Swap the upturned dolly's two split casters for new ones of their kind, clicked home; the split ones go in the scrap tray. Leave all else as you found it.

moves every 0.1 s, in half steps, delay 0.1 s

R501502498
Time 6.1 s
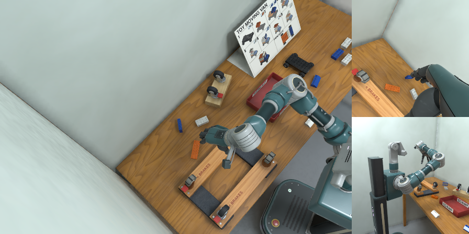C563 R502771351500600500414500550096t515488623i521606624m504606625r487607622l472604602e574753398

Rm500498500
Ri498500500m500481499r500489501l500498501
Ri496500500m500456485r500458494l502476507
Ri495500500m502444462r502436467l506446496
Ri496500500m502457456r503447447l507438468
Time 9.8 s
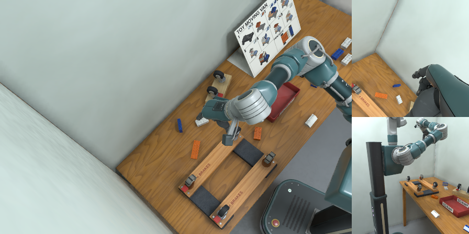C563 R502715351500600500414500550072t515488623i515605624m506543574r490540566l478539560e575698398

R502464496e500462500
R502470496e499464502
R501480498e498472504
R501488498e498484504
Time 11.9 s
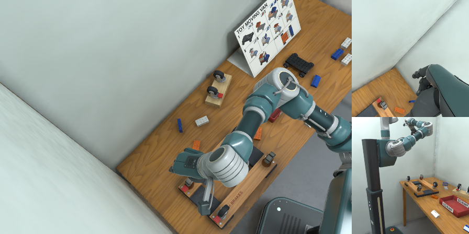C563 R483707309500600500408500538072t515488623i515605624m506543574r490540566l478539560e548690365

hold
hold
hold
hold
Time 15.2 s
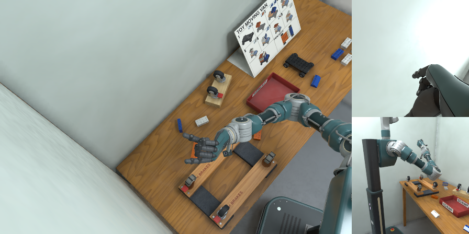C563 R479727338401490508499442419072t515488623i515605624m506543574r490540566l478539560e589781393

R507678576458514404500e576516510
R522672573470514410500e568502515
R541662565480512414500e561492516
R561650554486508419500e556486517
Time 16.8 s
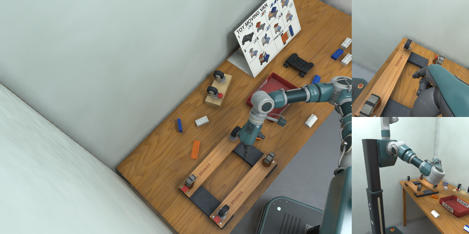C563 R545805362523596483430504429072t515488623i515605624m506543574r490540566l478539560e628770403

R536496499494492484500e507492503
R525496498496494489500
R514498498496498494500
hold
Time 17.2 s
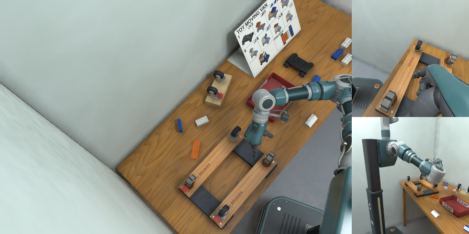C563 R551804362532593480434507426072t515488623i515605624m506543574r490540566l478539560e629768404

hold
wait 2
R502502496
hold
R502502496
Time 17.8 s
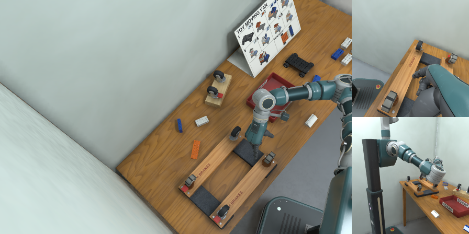C563 R551804362532593480433507426072t515488623i515605624m506543574r490540566l478539560e629768404

hold
hold
R508518493t500501501i500494502
R516536490500502500500t500507502i500490502
R522546486500506500500t500512501
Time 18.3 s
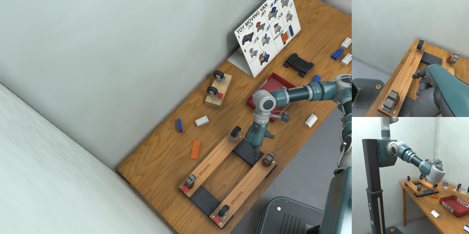C563 R553808361532592479433507426068t515489623i515600625m506543574r490540566l478539560e631768403

R523550484500506500500t500511501
R522550486500506500500t500503500i499497500
R518546489t500500499
R514540489502502501500t500497500i499500500
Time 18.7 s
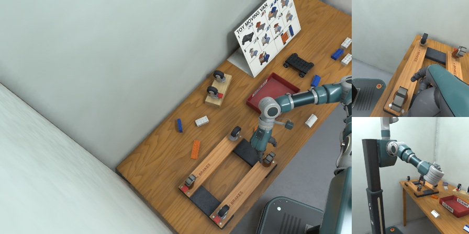C563 R557818358531592478430507429056t515498625i515594626m506543574r490540566l478539560e637768401

R509536489502502501500t500509501i500491501m500500499r500500499l501500498
R507534490t500502500i501500499m500500501r500501500l501500499
R506530492t500508499i501496499
R505518494t500508499i500494499m500500501r500500501
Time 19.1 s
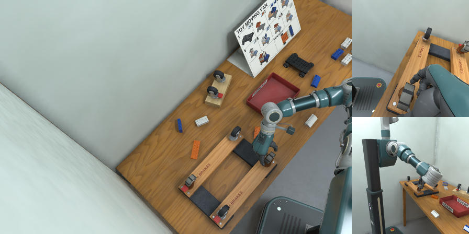C563 R559825357531593478429507430049t515503625i515591626m506543574r490540566l479539559e639770400

Rt500510500i500489500
Rt500512500i500488500
Rt500511500i500489500
Rt501516498i501484498m500500498r500500498l500500499
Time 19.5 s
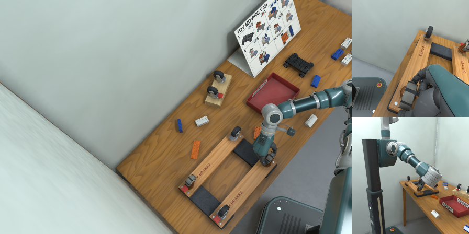C563 R559826356531593478429507430032t515515624i515579625m506543575r490540566l479539559e639770400

Rt503531492i504469491m500500497r500500497l500500498
Rt504544484i506457483m500500497l501500497
R499494497t504543485m500500497r500500497
R499488497t504545483i506455481m500500497r500500497l501501497
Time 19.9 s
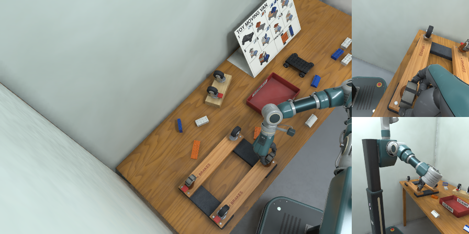C563 R559826356531593479429508430028t515518624i515577625m506543571r490540563l479539557e639770400

R499484497m500500497
R499484497t504540486i505460485m500500497r500500497l500500498
R499478497t503533490i505465489m500500497r500500497l500500498
R498464499t502528493i503470492m500500497l500500498
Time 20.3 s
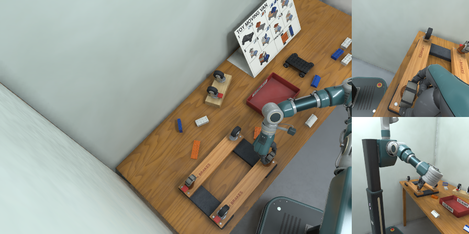C563 R559822356531593479429508430028t515518624i518577625m506544568r490540560l479540554e639768401

R499446502t502525494i500474493m500500497r500501497l500501498
R503438508t502522495i501476495m500500497
R505448522t503520496i503479496l500501499
R507468534t502520496m500501498r500501499l500501499
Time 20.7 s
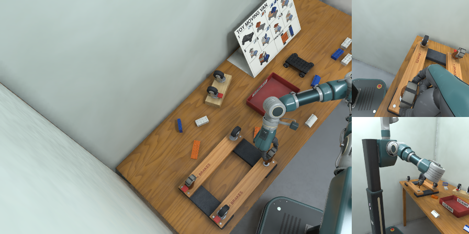C563 R560810359531593479429507430028t515517624i514577625m506544564r490541557l479541552e640760404

R505486524t502524495i503475494
Rt503532491i504467490r499502499
R501500498t504538488i505462487
Rt504539487i505461486
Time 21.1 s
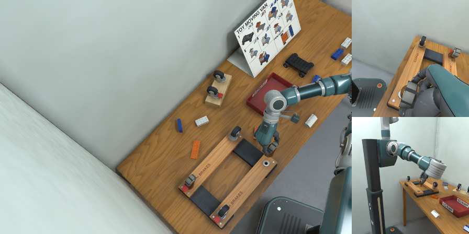C563 R560808362531593478429507430029t515517624i515576625m506545563r490542556l478541551e641757405

R502502501t503538488i505463488
R508502517503504499500t503534490i506466490e512478503
R512502536506508501500t503531492i502469491e524458504
R515500549509512504500t503528493i505472493e536470494
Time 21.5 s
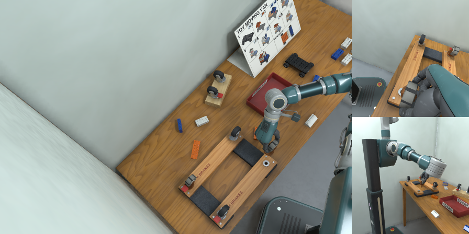C563 R562808367530593479427508432028t515517624i516577625m506545563r490542556l478541551e643753405

R517500554511514505500t502525494i502474494e546498481
R521502565511516505500t502523495i503476495
R526502580515518507500
R529502592516520507500
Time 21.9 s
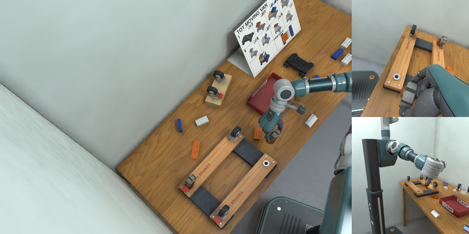C563 R567809382524596484419510442029t515517624i516577625m506545563r490542556l478541551e654756399

R532502595517522506500t502524495i502475494
R532502595517522506500
R529504596519522506500
R529508596519522506500e521514477
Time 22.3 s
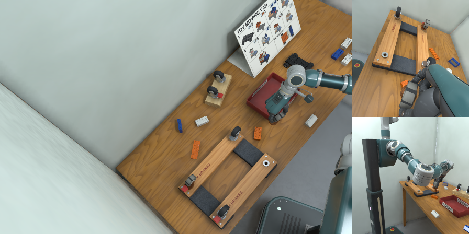C563 R574809404517598493410512458029t515517624i514576625m506545563r490542556l478541551e662763391

R529512596519522506500e517510481
R529514596519522506500e512512483
R530516595517522506500e506514487
R528516594516522507500e501512492
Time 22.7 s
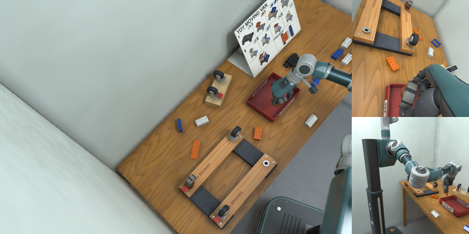C563 R581812425512599503404512476029t515517624i514576625m506545563r490542556l478541551e664765387

R528518594518522508500e501510494
R527516591519522506500
R525514581517518506500
R518512567514516504500
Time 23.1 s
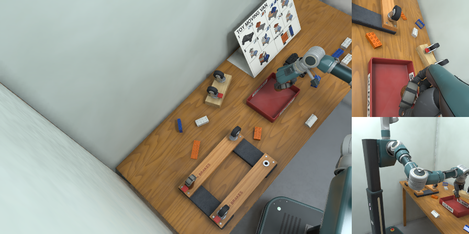C563 R588816445509599513401510493029t515517624i514576625m506545563r490542556l478541551e664767386

R513510550509512504500
R508506530507506503500
hold
R500500500
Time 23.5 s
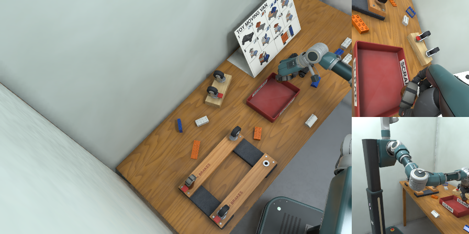C563 R590817453508598517400508499029t515517624i514576625m506545563r490542556l478541551e663769386

hold
hold
R498520499t501524495
R498540499500502500500t500522495i503477495
R498554499t500521496i503478496
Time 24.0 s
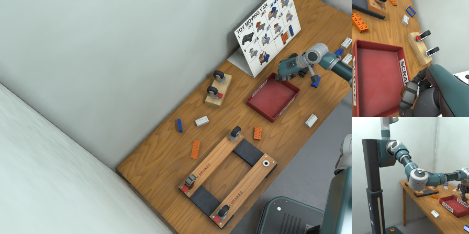C563 R590820453508598517400508499029t515517624i514576625m506545563r490542556l478541551e662770386

R496556498i503479496
R498550499t501520496
R499538497502500501500i502480496
R500530485
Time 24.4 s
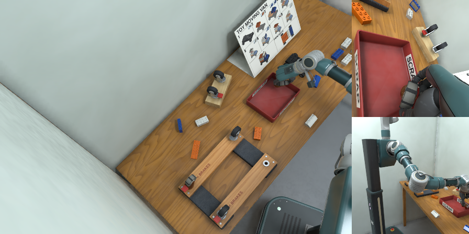C563 R590832453508598517400508500029t514517624i515576625m506545563r490542556l478541551e660773385

R502528477t501519497e508508488
R502526472t502519497e510506487
R501528474t501514498i502485498
R502530477t501505499i501495499
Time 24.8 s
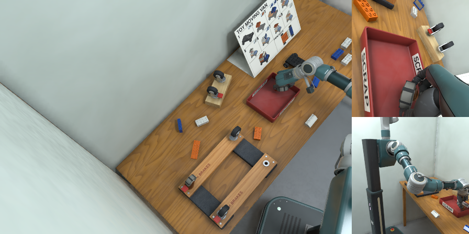C563 R590838449508598518400508500029t514516624i514576625m506545563r490542556l478541551e662776382

R500524480t500500499i500501500
R499514487t500499500i500502500
Rt500498500i500503500
Rt500497500i500503500
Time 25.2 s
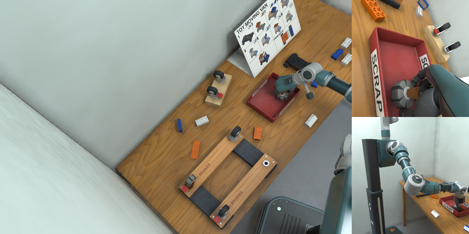C563 R590842446508598518400508500030t514516624i515577625m506545563r490542556l478541551e663777380

Rt500494500i500507500m500499504r500500503l500500502
Rt500489500i500511500m500499507r500499504l500499503
Rt501491500m500499509r500498507
Rl501498505
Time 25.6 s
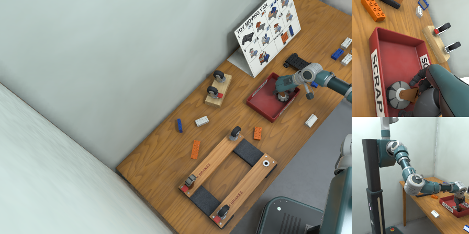C563 R590842446508598518400508500043t514508624i515587626m506543568r490542559l478541553e663777380

R499498497m500500504r500500504l500499503
R499494497m500500502r500500502l500500503
R501482498m500500502r500500502l500500502
R501464498
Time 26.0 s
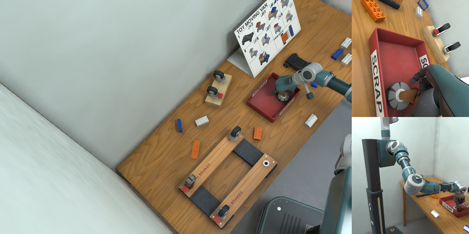C563 R590841446508598518400508500048t515504624i515590625m506543573r490541564l478540557e663776380

R496448498
R490436502r500500501l501500501
R472438509499504502500t500496500i500504500
R445452519503510503500
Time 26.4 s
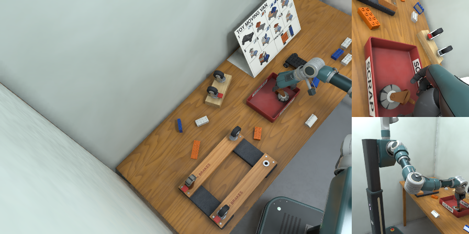C563 R588829447507598518400508500048t515504624i515590625m506543574r490541566l478539559e664772383

R423464529504514506500
R410470534505514509500
R405476536507516510500
R402478537507516508500
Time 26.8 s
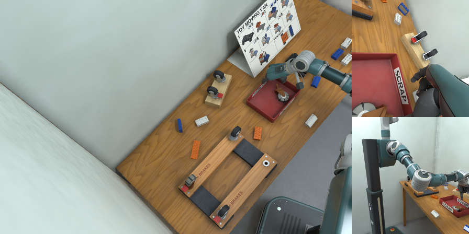C563 R571821453504598520401502510053t515500624i515593625m506543574r490541566l479539559e654770393

R402478537507516510500
R402480537507516510500
R402486537507516510500
R401490539507516510500
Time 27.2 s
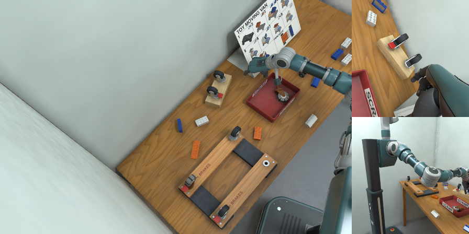C563 R550816462501597523403496522053t515500624i515594625m506543574r490541566l479539559e637769401

R399492538507516510500
R398494537507516510500
R403494535508514510500
R412494530507512510500
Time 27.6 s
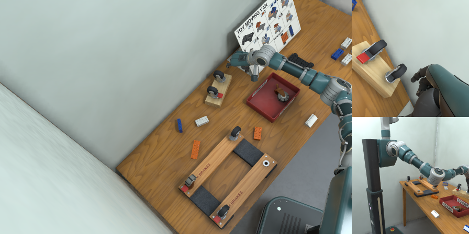C563 R528814471498596527406489533053t515500624i515594625m506543574r490541566l479539559e615774402

R428496523506510507500
R447498516504508506500
R470500508505506504500
R488500501
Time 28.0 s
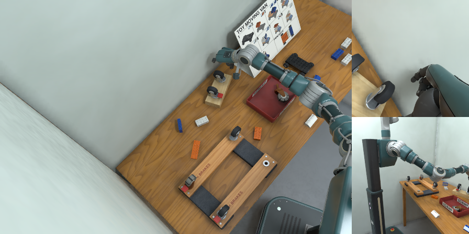C563 R514813477496595529410484539053t515500624i515594625m506543574r490541566l479539559e601774401

hold
hold
hold
R497514488500498500500
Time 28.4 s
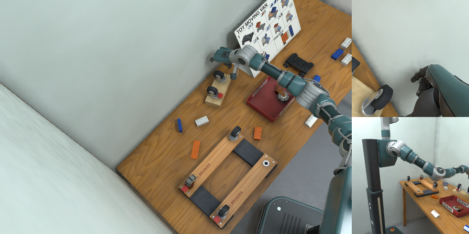C563 R513814477495595531410483540053t515500624i515594625m506543574r490541566l479539559e601775401

R494528480
R492540474500496500500
R490542474
R493540477
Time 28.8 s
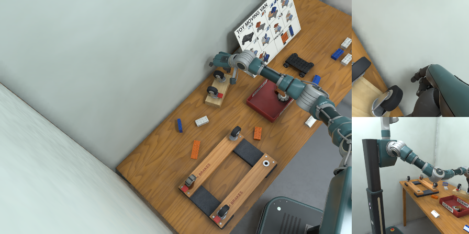C563 R511821472495595530409483538053t515500624i515594625m506543574r490541566l479539559e601778399

R496536485t500505500i500498500
R500530491t500510500i500492500
R500526496500498500500t500514500i500488500
R501516498t500513500i500489500
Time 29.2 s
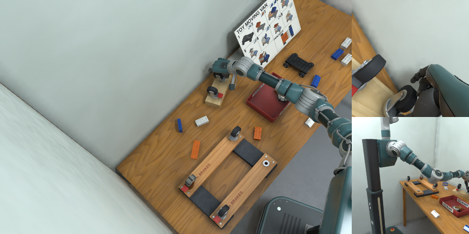C563 R511828471495595530409483537041t515509624i515586625m506543574r490541566l479539559e600780397

Rt500512500i500489500
Rt500503500i501496500
Rt501516498i502482498m500500498r500500498l500500499
Rt503533491i504466491m500500497r500500497l500500497
